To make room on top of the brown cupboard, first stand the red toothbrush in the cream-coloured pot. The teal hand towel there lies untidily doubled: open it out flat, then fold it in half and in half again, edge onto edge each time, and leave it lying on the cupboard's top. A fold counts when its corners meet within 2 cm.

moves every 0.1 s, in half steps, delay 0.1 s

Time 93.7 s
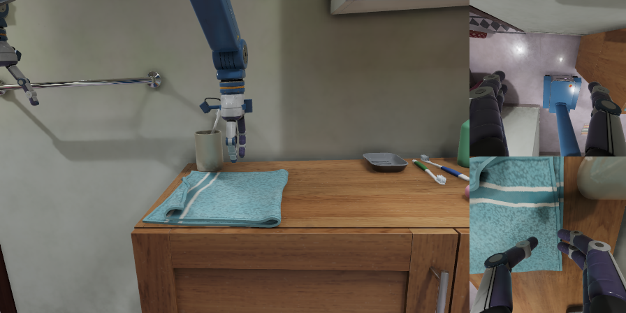C514 R495545449500600500519500598030t500476645i512523646m488523647e475441379 L348507468500600500599500489126t500575645i512426647m488426647e340420386

R487500449t500476500i500524500m500524500
R478502422t500477500i500523500m500523500
R470504401
R466506390
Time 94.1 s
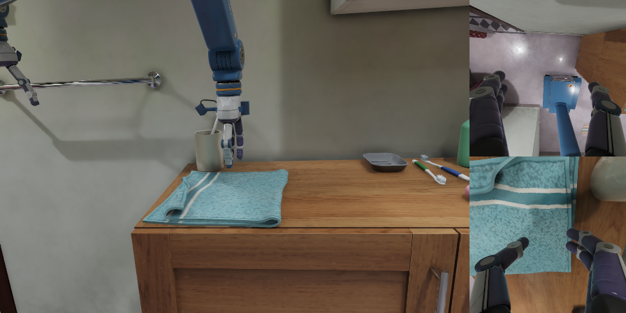C514 R492546441500600500519500598067t500457646i512541647m488541647e477434376 L348507468500600500599500489126t500575645i512426647m488426647e340420387

R466506388
R467506389
R471508390
R472518411
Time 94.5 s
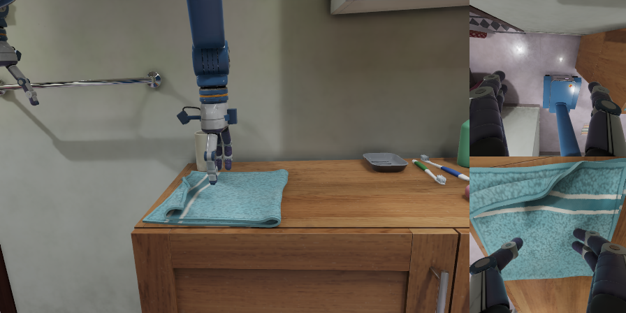C514 R484548420500600501519499598079t500451645i512547646m488547647e481423366 L348507468500600500599500489126t500575645i512426647m488426647e340420387

R472528440
R467532468
R460528487
R453516500
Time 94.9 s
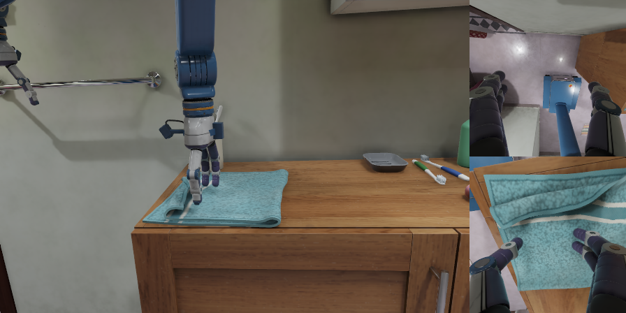C514 R476554408500600500519500598079t500451645i512547646m488547647e478422368 L348507467500600500599500489126t500575645i512426647m488426647e340420386

R449502504
R444496506
R444490506502500501500
R449478509
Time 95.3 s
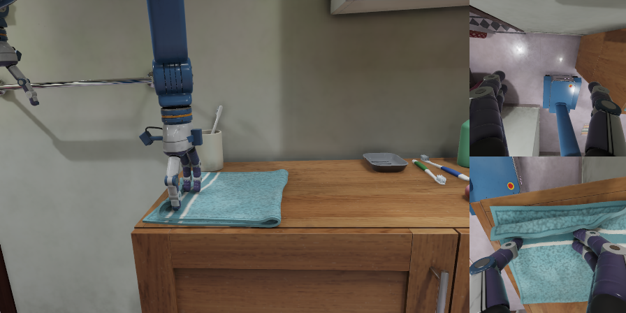C514 R466555410501600500519500598079t500451645i512547646m488547647e466421372 L348507468500600500599500489126t500575645i512426647m488426647e340420386

R458464509
R473456505
R484456501
R494470499
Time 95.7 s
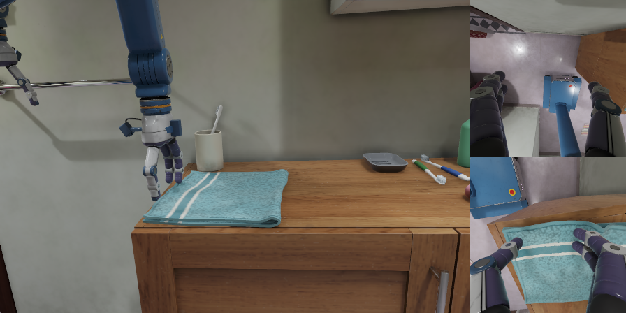C514 R457549412501600500519499598079t500451645i512548646m488547647e453417372 L348507468500600500599500489126t500575645i512426647m488426647e340420386

hold
hold
hold
R506500516t500506500i500495500m500495500
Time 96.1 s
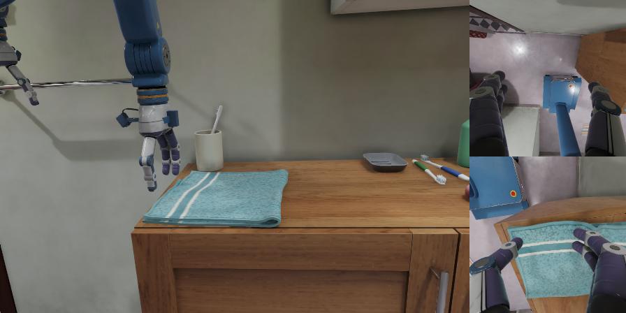C514 R456546412500600500519500598079t500451645i512548646m488547647e452414370 L348507468500600500599500489126t500575645i512426647m488426647e340420387

R515502538502502501500
R522504564t500505500i500495500
R529506578500504500500t500503500i500497500
R531512584501504498500t500508500i500493500m500494500
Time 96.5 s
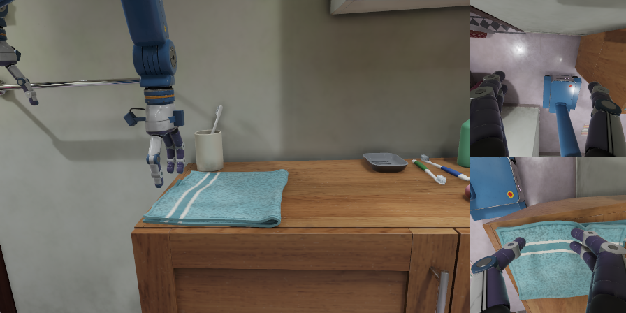C514 R459546420500600501520499598070t500456645i512543646m488543647e455418372 L348507467500600500599500489126t500575645i512426647m488426647e340420386

R527518577503504499500t500500501i500499500m500499500
R517528553t500498500
R508536530t500496500
R502536510
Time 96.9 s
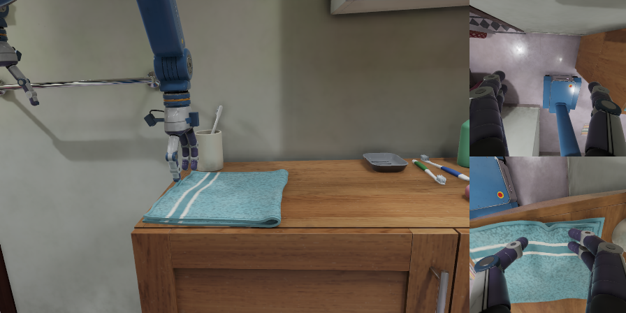C514 R464552437500600501523499597066t500458646i512541646m488541647e458431380 L348507468500600500599500489126t500575645i512426647m488426647e340420386

R499528502
R499514497
hold
R500498496500500500500
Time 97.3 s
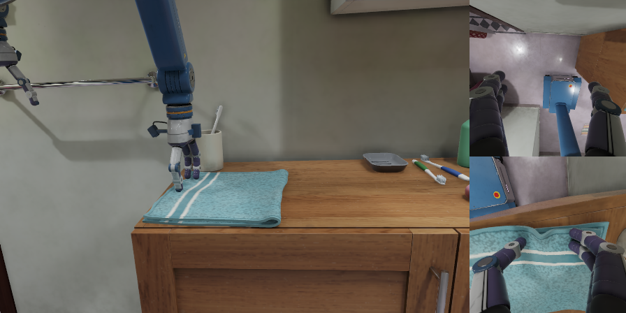C514 R464557438500600501523499597067t500457646i512541646m488541647e458434382 L348507468500600500599500489126t500575645i512426647m488426647e340420386

hold
Ri500501501
Rt500494500i500507501m500507500
R501500498t500490499i500511500m500511499
